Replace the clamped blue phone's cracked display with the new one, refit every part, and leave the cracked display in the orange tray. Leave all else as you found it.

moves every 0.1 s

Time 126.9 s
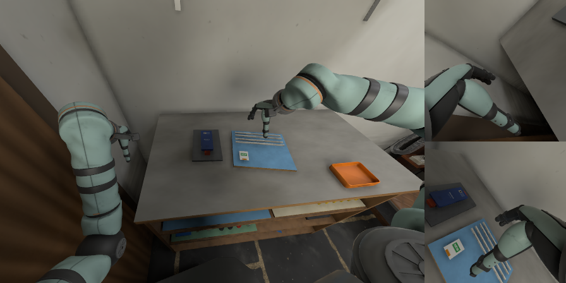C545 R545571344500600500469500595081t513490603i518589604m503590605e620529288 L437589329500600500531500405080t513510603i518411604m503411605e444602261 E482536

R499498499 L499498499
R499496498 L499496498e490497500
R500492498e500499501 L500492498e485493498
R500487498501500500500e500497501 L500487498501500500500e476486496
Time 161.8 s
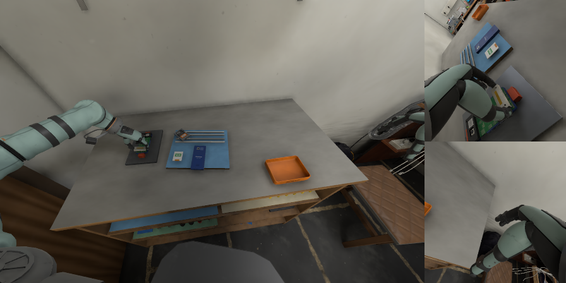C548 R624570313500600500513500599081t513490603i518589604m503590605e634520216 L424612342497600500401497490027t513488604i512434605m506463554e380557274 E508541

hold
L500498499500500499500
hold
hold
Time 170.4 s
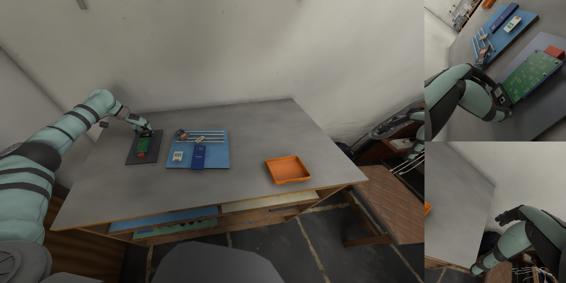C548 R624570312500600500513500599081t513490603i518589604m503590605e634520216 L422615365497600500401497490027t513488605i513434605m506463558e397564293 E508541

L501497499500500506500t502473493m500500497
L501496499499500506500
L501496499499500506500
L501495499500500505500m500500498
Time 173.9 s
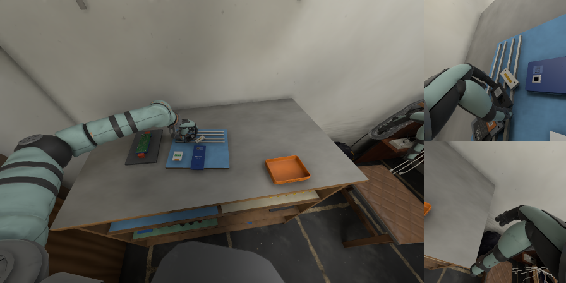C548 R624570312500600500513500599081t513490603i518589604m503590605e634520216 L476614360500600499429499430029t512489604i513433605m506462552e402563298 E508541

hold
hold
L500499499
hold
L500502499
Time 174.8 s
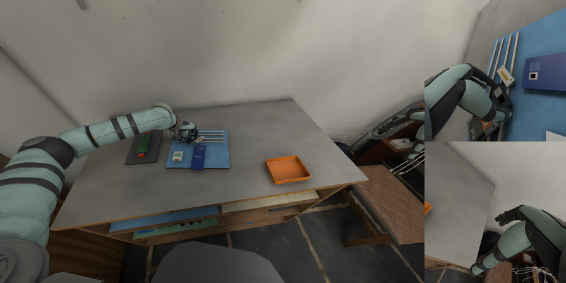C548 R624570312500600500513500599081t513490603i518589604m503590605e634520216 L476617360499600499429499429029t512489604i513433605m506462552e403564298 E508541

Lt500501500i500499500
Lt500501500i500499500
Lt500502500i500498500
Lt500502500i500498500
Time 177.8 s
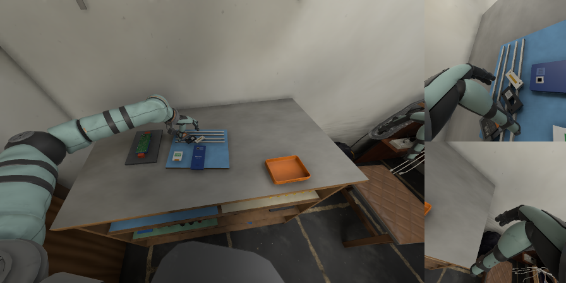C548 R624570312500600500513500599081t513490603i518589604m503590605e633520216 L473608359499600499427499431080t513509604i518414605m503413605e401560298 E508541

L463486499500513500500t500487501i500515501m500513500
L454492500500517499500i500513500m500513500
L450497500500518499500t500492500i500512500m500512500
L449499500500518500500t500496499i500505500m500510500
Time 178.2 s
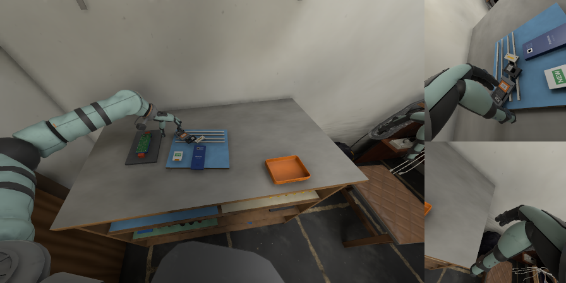C548 R624570312500600500513500599081t513490603i518589604m503590605e634520216 L453606360500600500413499451053t513496606i518431605m503429605e393557291 E508541

L449499499500519500500t500497498i500505500m500505500
L450499499500519500500t500492499m500504500
L451499500500519500500t500498500i500503500m500501500
L455502500500517500500t500494500i500505500m500504500
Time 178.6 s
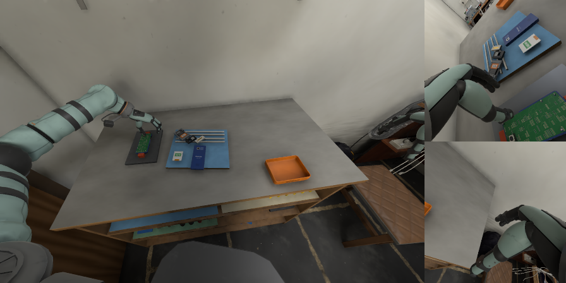C548 R624570312500600500513500599081t513490603i518589604m503590605e634520216 L431606360501600500402501478044t513491604i518435605m503434605e389558287 E508541

L461506499500514501500i501500500m500501500
L476511499500509501500i500501500m500501500
L491514499500504501500i500498500m500499500
L498509499
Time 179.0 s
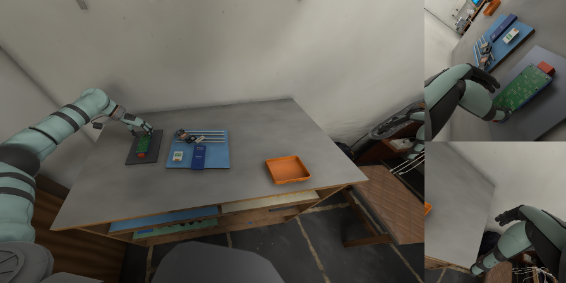C548 R624570312500600500513500599081t513490603i518589604m503590605e634520216 L422611359500600500401500490039t513487604i518436605m503435605e391561288 E508541

hold
Li500499500
hold
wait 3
L501498499
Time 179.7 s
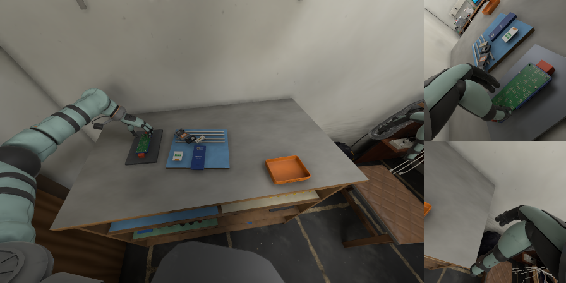C548 R624570312500600500514500599081t513490603i518589604m503590605e634520216 L422611360500600500401500489040t513487604i518435605m503434605e391561288 E508541

hold
hold
hold
L500503498
L499508498
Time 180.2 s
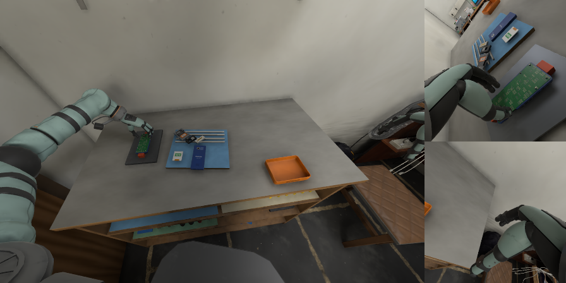C548 R624570312500600500514500599081t513490603i518589604m503590605e634520216 L423612359500600500401500489040t513487604i518435605m503434605e391562288 E508541

L499508499
L500505499
L500502499
hold
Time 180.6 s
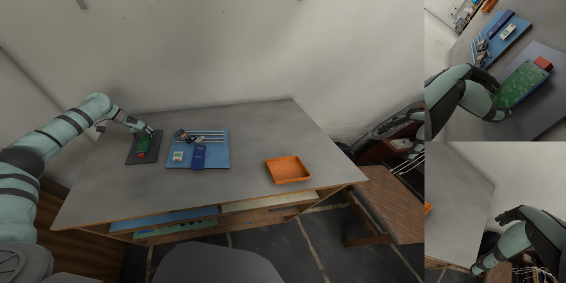C548 R624570312500600500514500599081t513490603i518589604m503590605e634520216 L422615360500600500401500489040t513487604i518434605m503434605e392563288 E508541

hold
Lt500498500i500501500
Lt500494500i500504500m500502500
Lt500492500i500505500
Lt500493499
L499499499499500500500t500493499i500505499m500503500
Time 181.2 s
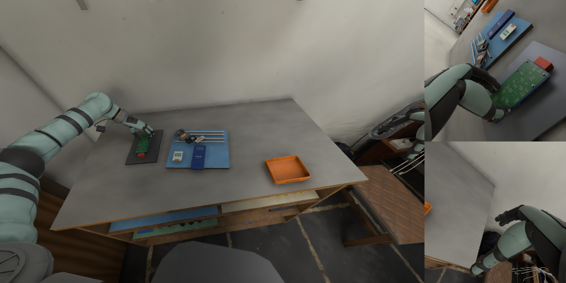C548 R624570312500600500514500599081t513490603i518589604m503590605e634520216 L422614360500600500401500489034t513483604i518437605m503436605e392563288 E508541

L499499499t500494499i500505499m500503500
Lt501493499m500504500
L499497499499500500500
L499497499498500499500t501491498i500507499m500504499
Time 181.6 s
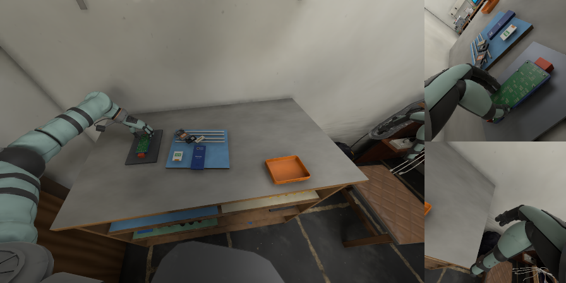C548 R624570312500600500514500599081t513490603i518589604m503590605e634520216 L422614359500600499401500489032t513482604i518438605m503436605e392563289 E508541

L500497499498500499500
L500496499498500500500
L500496499
L500496499
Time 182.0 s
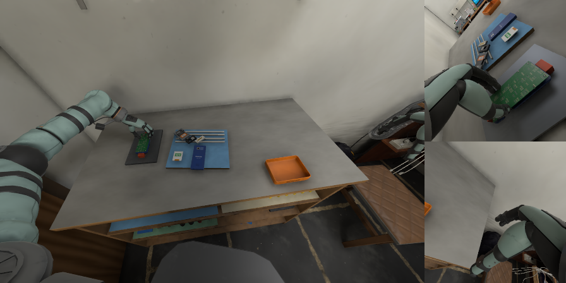C548 R624570312500600500513500599081t513490603i518589604m503590605e634520216 L422613359501600496401500489032t513482604i518439605m503437605e393562290 E508541

L500495499
L500495498502501500500
L500495498503501500500
L499495498503500500500
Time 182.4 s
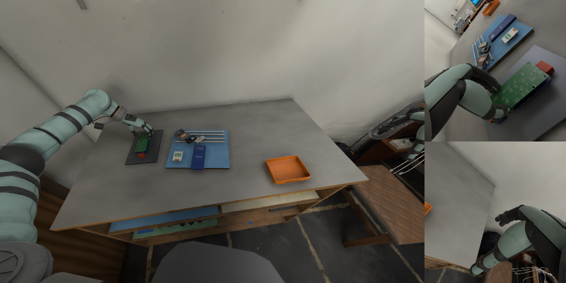C548 R624570312500600500513500599081t513490603i518589604m503590605e634520216 L423612359501600498400500490032t513482604i518439605m503437605e392562289 E508541

hold
hold
L501498499
hold
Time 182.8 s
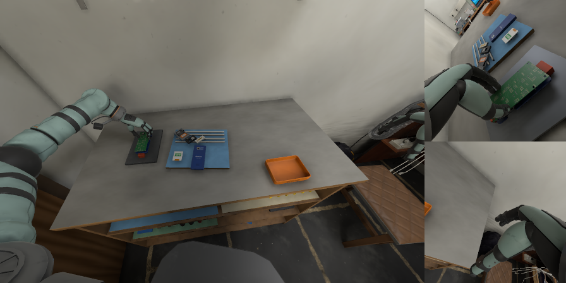C548 R624570312500600500513500599081t513490603i518589604m503590605e634520216 L422611359501600500401501490032t513482604i518439605m503437605e391562288 E508541

L500497499
L500490499
L503484499
L515486500e503492505
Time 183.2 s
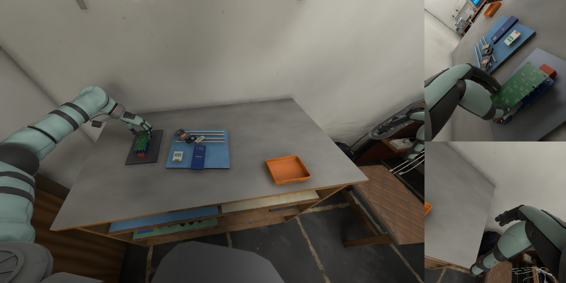C548 R624570312500600500513500599081t513490603i518589604m503590605e634520216 L423608359500600500400500490032t513482604i518439605m503437605e391560288 E508541

L528490501500501500500
L536494501
L539498501499501500500
L539498501499502499500
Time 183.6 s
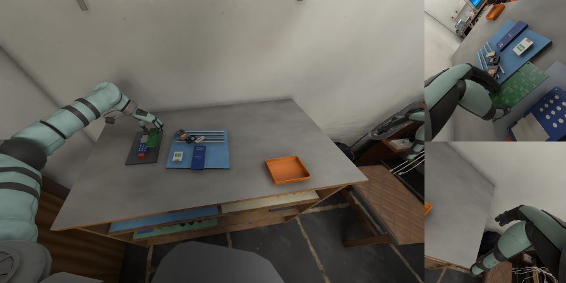C548 R624570312500600500514500599081t513490603i518589604m503590605e634520216 L438606361500600499400500491032t513482604i518439605m503437605e395560292 E508541

L539498501
L539499501500501499500
L539499501500501500500
L539498501499501500500
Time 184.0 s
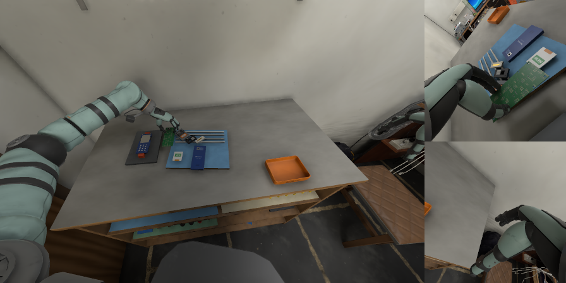C548 R624570312500600500514500599081t513490603i518589604m503590605e634520216 L455606362501600498400500494032t513482604i518439605m503437605e402562298 E508541

L539498501499502499500
L538499501
L538498502500501499500
L538498502500501499500e525499514
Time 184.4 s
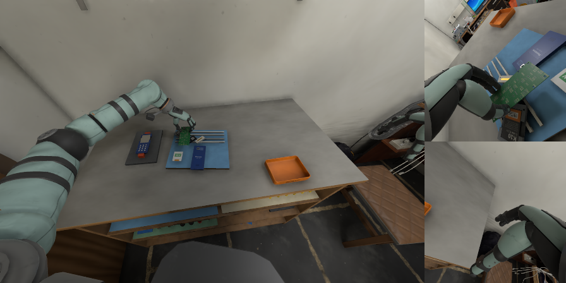C548 R624570312500600500514500599081t513490603i518589604m503590605e634520216 L473606363501600497400501496032t513482604i518439605m503437605e412563304 E508541

L538499501500502500500
L539498501
L539498501500501499500
L538499500
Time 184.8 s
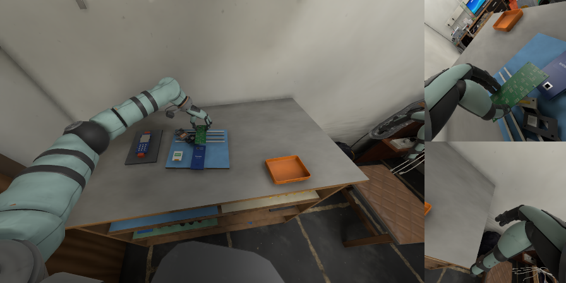C548 R624570312500600500514500599081t513490603i518589604m503590605e633520216 L490605364501600496400501498032t513482604i518439605m503437605e424562309 E508541

L537500501500501499500
L532506501
L525512500500501500500
L514514500
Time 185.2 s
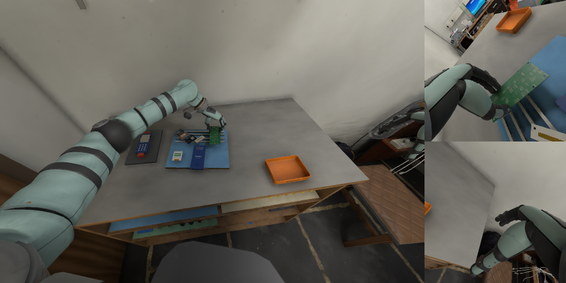C548 R624570312500600500514500599081t513490603i518589604m503590605e633520216 L505609365502600495400502500032t513482604i518439605m503437605e437564311 E508541

L504513499
L499508498
hold
hold
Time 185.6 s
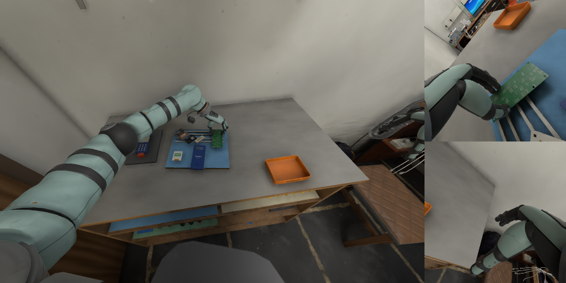C548 R624570312500600500513500599081t513490603i518589604m503590605e633520216 L506613365502600495400502500032t513482604i518439605m503437605e439566311 E508541

hold
hold
hold
L498498499
hold
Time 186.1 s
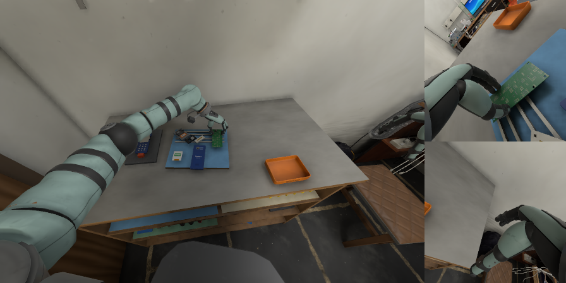C548 R624570312500600500514500599081t513490603i518589604m503590605e633520216 L506613365502600495400502500032t513482604i518439605m503437605e439566311 E508541

L498498499
hold
hold
L500502498
L501505497501501499500
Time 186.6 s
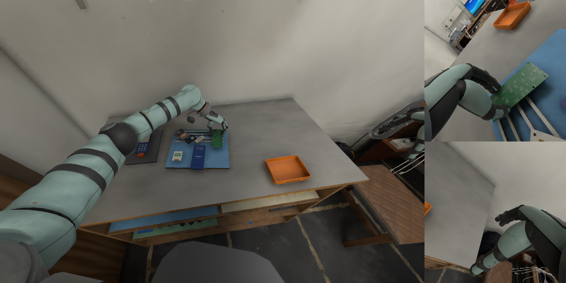C548 R624570312500600500513500599081t513490603i518589604m503590605e633520216 L506613365502600495400502500032t513482604i518439605m503437605e439566311 E508541

L501505497
L500504498t501491498
L499502498t500494499i500503499m500502499
Lt500501500i500499500m500499500
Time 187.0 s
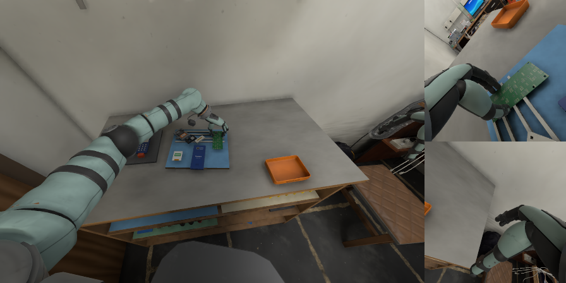C548 R624570312500600500513500599081t513490603i518589604m503590605e633520216 L507616364503600496400503501032t513482604i518439605m503437605e439568310 E508541

Lt500504500i500496500m500498500
Lt500505500i500496500m500498500
Lt500505500
Lt500504500
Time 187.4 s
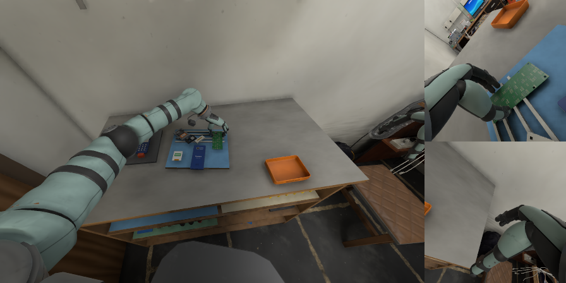C548 R624570312500600500514500599081t513490603i518589604m503590605e633520216 L507616364502600496400502501038t513486604i518435605m503435605e439568310 E508541

L499495499t500503501
L499490499t500501500
L499488499t500499500
L499490499
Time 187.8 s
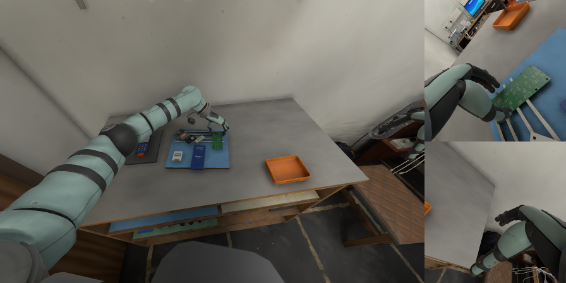C548 R624570312500600500513500599081t513490603i518589604m503590605e633520216 L507613364502600496400502501041t513488604i518435605m503435605e439566311 E508541

L499493499
hold
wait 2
Li499499501
Lt500505501i499493501m500508497
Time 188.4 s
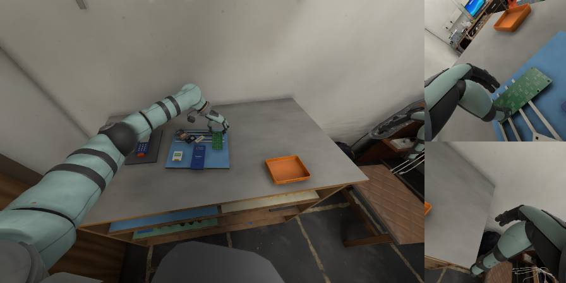C548 R624570312500600500513500599081t513490603i518589604m503590605e633520216 L507612364502600496400502501040t513487604i518434605m503435605e439566311 E508541

Lt500513501i497485501m501521484
Lt500520500i496480499m501527468
Lt500518498i496484497m501519464
hold
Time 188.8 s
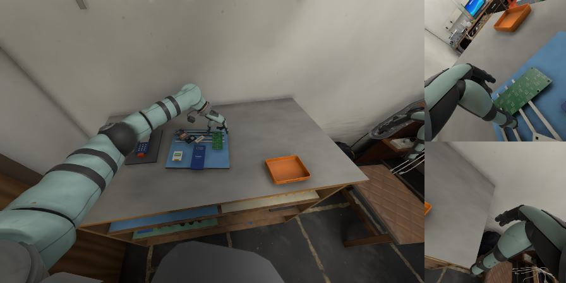C548 R624570312500600500513500599081t513490603i518589604m503590605e633520216 L507612364502600496400502501055t512506604i514414605m504462575e439566311 E508541

Lm501501490
Lm500500496
hold
hold
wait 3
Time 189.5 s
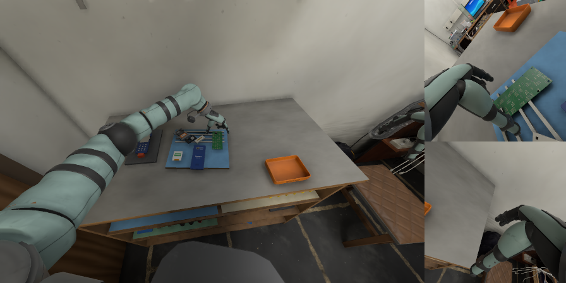C548 R624570312500600500513500599081t513490603i518589604m503590605e633520216 L507612364502600496400502501061t512510603i513411604m505463563e439566311 E508541

L497490499
L493483498500499500500t500493501i500507501
L478484497t500490499i500513495e481491499
L462488497500499500500t500487494i500516490e469493496
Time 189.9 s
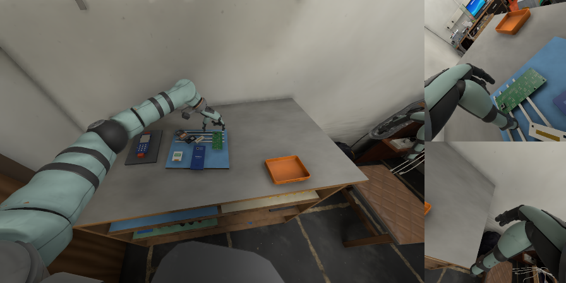C548 R624570312500600500513500599081t513490603i518589604m503590605e633520216 L500606364502600496400502500047t512502604i513422602m505463563e433563311 E508541

L453493497500498500500t500489489i500506494
L449497497t500497495i500503494
L449498497501499500500t500497495i500500498
L449499497501498501500t500498500i500504498m500500499
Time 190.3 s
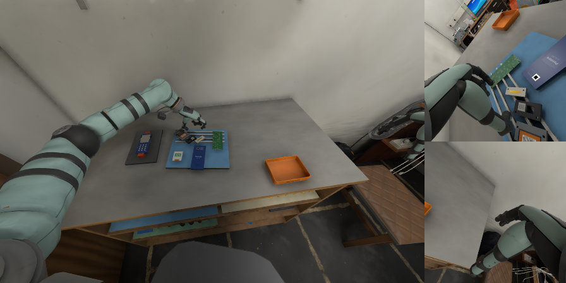C548 R624570312500600500513500599081t513490603i518589604m503590605e634520216 L479605363502600498400502497036t513494595i513428595m505463563e417563306 E508541

L449499497500498501500t500498497i500501499
L449499497500498501500t500499500i500502500
L449499497t500496500i500504500m501500498
L449499497500498500500t500500498i500499499m501500500
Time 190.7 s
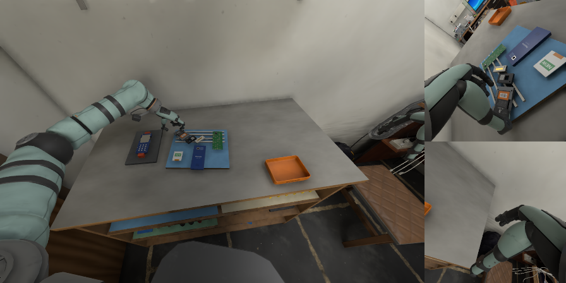C548 R624570312500600500513500599081t513490603i518589604m503590605e634520216 L456605362501600498400501494031t513491595i513431594m505463561e403562299 E508541

L449499497501498500500t500501498i500498499m500500501e479494486
L449499497501498501500
L449499497
L451501497500499501500
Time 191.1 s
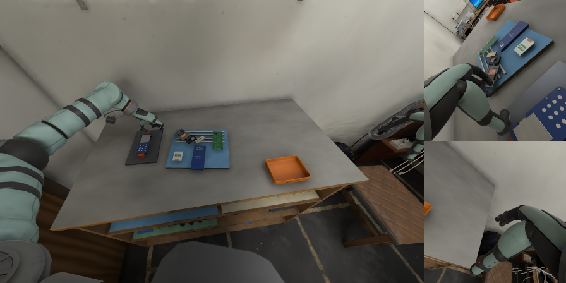C548 R624570312500600500513500599081t513490603i518589604m503590605e634520216 L433606361501600500400501491034t513493593i513429593m505463562e394560292 E508541

L460509498501498501500
L471517498
L484518498
L495514499
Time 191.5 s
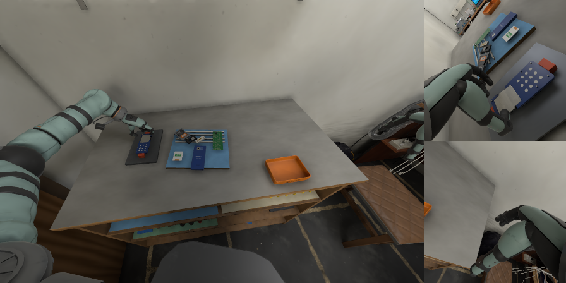C548 R624570312500600500514500599081t513490603i518589604m503590605e634520216 L423613360501600500401501490034t513493593i513429593m505463562e392562289 E508541

L499507499
hold
L501499499
hold
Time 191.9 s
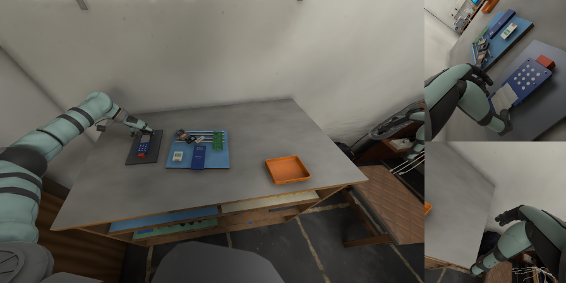C548 R624570312500600500513500599081t513490603i518589604m503590605e634520216 L423615361500600500401500490034t513493593i513429593m505463562e393563289 E508541

hold
L500498499
hold
L501498499
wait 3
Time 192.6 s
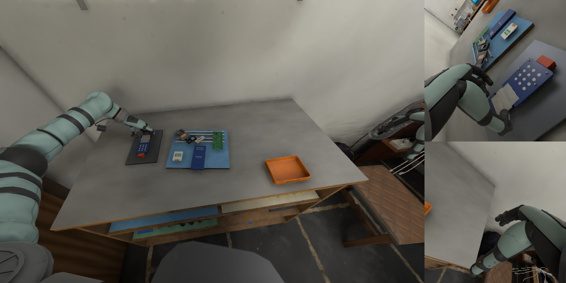C548 R624570312500600500513500599081t513490603i518589604m503590605e634520216 L423614361500600500401500490034t513493593i513429593m505463562e393563289 E508541

L500504499
L499509499
L499509499
L500507498
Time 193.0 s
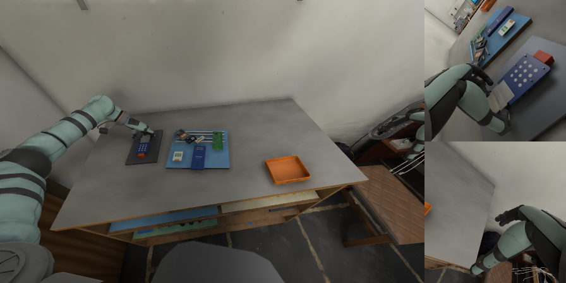C548 R624570312500600500514500599081t513490603i518589604m503590605e634520216 L423618361500600500401500490034t513493593i513429593m505463562e393565289 E508541

L500503498
hold
hold
Lt500494498i500505498
hold
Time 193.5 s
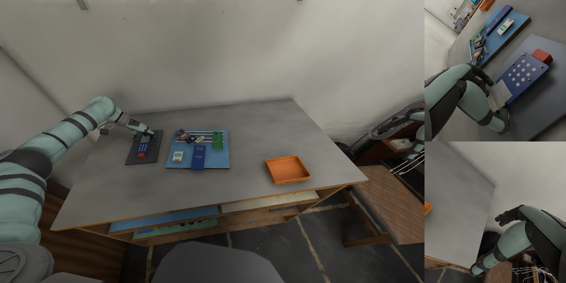C548 R624570312500600500514500599081t513490603i518589604m503590605e634520216 L423619361500600500401500490030t513490592i513431592m505463562e393566289 E508541

hold
Li501504500
Lt501495499i501505500
Lt500500499i500505500
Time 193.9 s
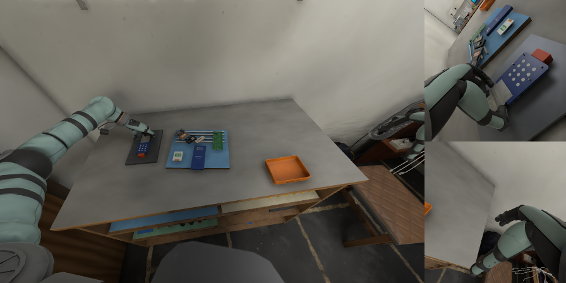C548 R624570312500600500513500599081t513490603i518589604m503590605e634520216 L423619361500600500401500490024t513487591i514436592m505463562e393566289 E508541

Lt500499500i500501500
Lt500497500i500503499m500500498
L500496499m500500497
L500490499t501495499i501504499
L500481499m500500497
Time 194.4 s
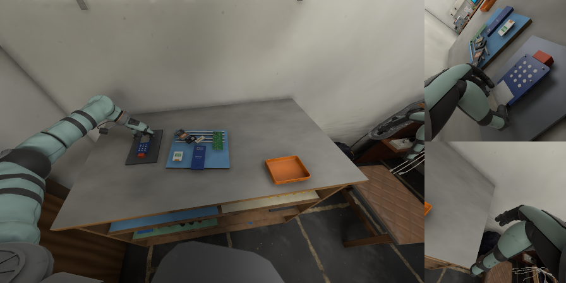C548 R624570312500600500513500599081t513490603i518589604m503590605e634520216 L423617361500600500401500490024t513486591i514437591m505463560e393565289 E508541

L501472499
L511471495t500496499i500504499m500500497
L527478490499501500500e496488499
L539488486m500500497
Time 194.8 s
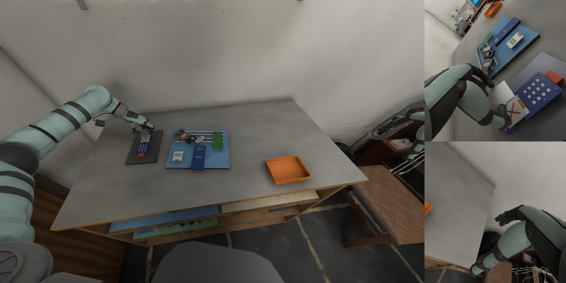C548 R624570312500600500514500599081t513490603i518589604m503590605e634520216 L429607359500600500400500490023t514486591i513437592m505463557e391559288 E508541

L546494484500501500500
L549498483500502499500
L550499482500502499500
L550498482500502499500
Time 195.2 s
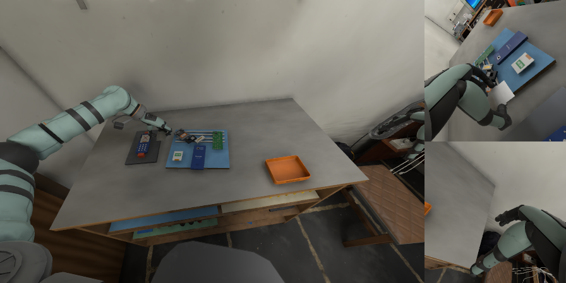C548 R624570312500600500514500599081t513490603i518589604m503590605e634520216 L450605352500600500400500493023t514486591i513437592m505463555e392559289 E508541

L550498482500502499500
L549499482500502499500
L549498483500502499500
L549498483500502500500
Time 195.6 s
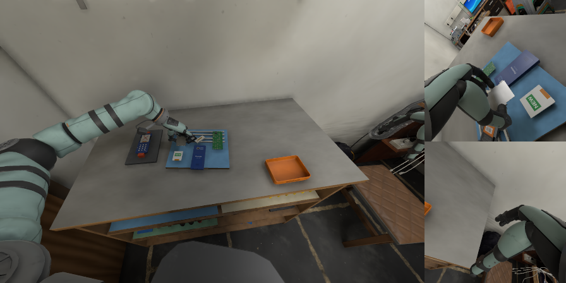C548 R624570312500600500514500599081t513490603i518589604m503590605e634520216 L472605345500600500400500496023t514486591i513437592m505463555e398562294 E508541

L549498482500502500500e523502517
L549498483500502499500
L549498483500502499500
L547501483500502499500
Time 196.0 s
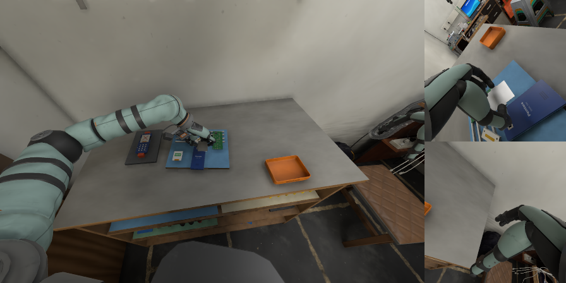C548 R624570312500600500514500599081t513490603i518589604m503590605e634520216 L495605337500600500400500499023t514486591i513437592m505463555e409563302 E508541

L544505484
L533511487500501499500
L518519492
L507523496
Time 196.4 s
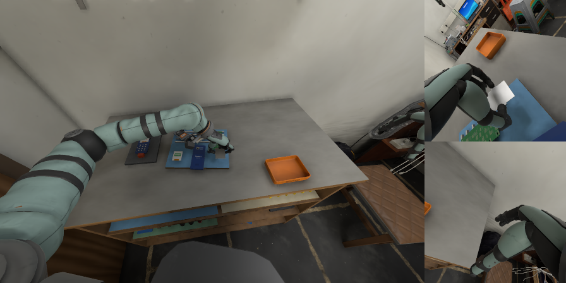C548 R624570312500600500514500599081t513490603i518589604m503590605e633520216 L509611333500600499400500500023t514486591i513437592m505463555e419568306 E508541

L500520499
L498512499
L499504499
hold
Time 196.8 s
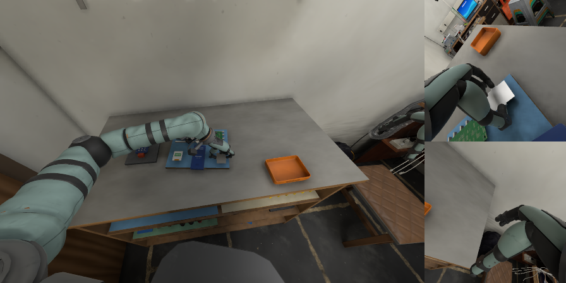C548 R624570312500600500513500599081t513490603i518589604m503590605e634520216 L510617332501600499400501500023t514486591i513437592m505463555e420571305 E508541

hold
hold
Lt499496499i501505498
L498498499
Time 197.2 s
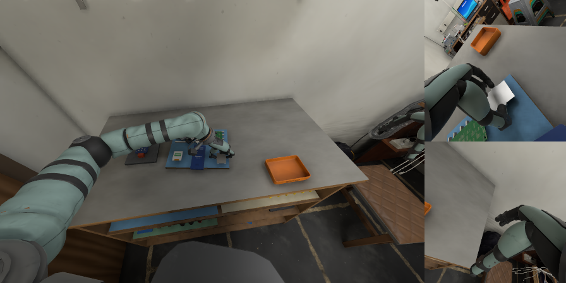C548 R624570312500600500514500599081t513490603i518589604m503590605e633520216 L510617332501600499400501500023t513486591i514437592m505463555e420571305 E508541

L497499499
hold
hold
hold
L499499500498500500500
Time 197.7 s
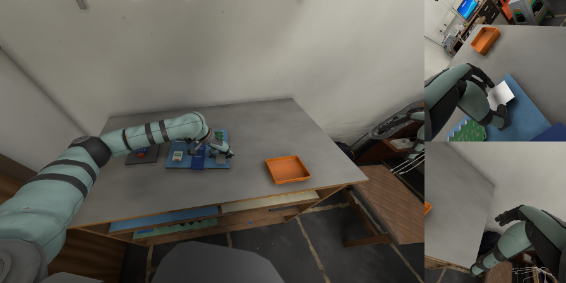C548 R624570312500600500513500599081t513490603i518589604m503590605e633520216 L510617332501600499400501500023t513486591i514437591m505463555e420572305 E508541

L499500500495500500500
L499501500494500500500
L499502500494500499500
L499504499496500499500
